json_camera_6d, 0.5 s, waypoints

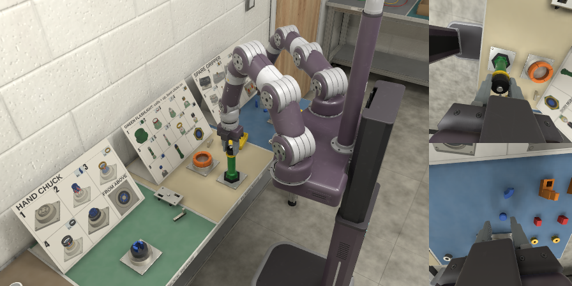R 260 -202 2036, 6 77 64, 48 -58 66, 42. L 66 27 1598, 5 77 64, -84 -31 45, 37. Base. Camera 1221, -5 -76 -64
{"right": {"position": [0.260, -0.202, 2.036], "rotation": [-0.876, -0.268, 0.402, 0.480, -0.579, 0.659], "gripper": 0.042}, "left": {"position": [0.066, 0.027, 1.598], "rotation": [-0.542, 0.561, -0.626, -0.839, -0.312, 0.447], "gripper": 0.037}, "base": [0.000, 0.000, 0.000]}

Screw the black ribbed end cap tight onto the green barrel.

{"right": {"position": [0.260, -0.202, 2.036], "rotation": [-0.876, -0.268, 0.402, 0.480, -0.579, 0.659], "gripper": 0.042}, "left": {"position": [0.066, 0.026, 1.599], "rotation": [-0.946, 0.247, -0.209, -0.318, -0.597, 0.737], "gripper": 0.029}, "base": [0.000, 0.000, 0.000]}
